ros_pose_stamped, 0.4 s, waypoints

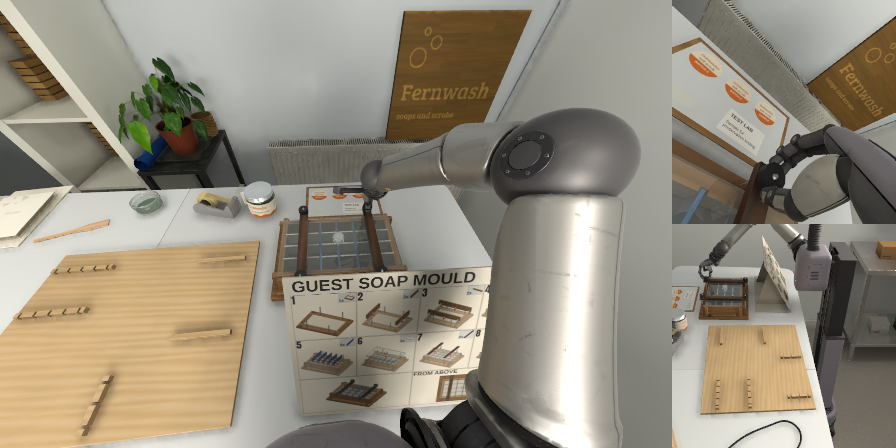R 595 -150 101, 0 0 -100, 95 -31 0, 18, tips 10 23 104, 21 54 105, 7 54 106, -8 35 48. Base. Head -6 49. Camera 129 -9 563, 66 -6 -75, -10 -100 0
pose: {position: {x: 0.5946, y: -0.1501, z: 0.1013}, orientation: {x: -0.809, y: -0.587, z: 0.003, w: 0.000}}
gripper: {position: 0.0182}
thumb: {thumb_x: 0.0105, thumb_y: 0.0235, thumb_z: 0.1041}
index: {index_x: 0.0208, index_y: 0.0542, index_z: 0.1052}
middle: {middle_x: 0.0069, middle_y: 0.0544, middle_z: 0.1056}
ring: {ring_x: -0.0081, ring_y: 0.0348, ring_z: 0.0480}
base: {forward: 0.0000, left: 0.0000, turn_left: 0.000}
head: {pan: -0.098, tilt: 0.850}

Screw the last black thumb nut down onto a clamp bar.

pose: {position: {x: 0.5950, y: -0.1502, z: 0.1016}, orientation: {x: -0.992, y: -0.130, z: 0.001, w: 0.002}}
gripper: {position: 0.0032}
thumb: {thumb_x: 0.0186, thumb_y: 0.0529, thumb_z: 0.0911}
index: {index_x: 0.0179, index_y: 0.0396, index_z: 0.1002}
middle: {middle_x: 0.0049, middle_y: 0.0383, middle_z: 0.0983}
ring: {ring_x: -0.0091, ring_y: 0.0364, ring_z: 0.0465}
base: {forward: 0.0000, left: 0.0002, turn_left: 0.000}
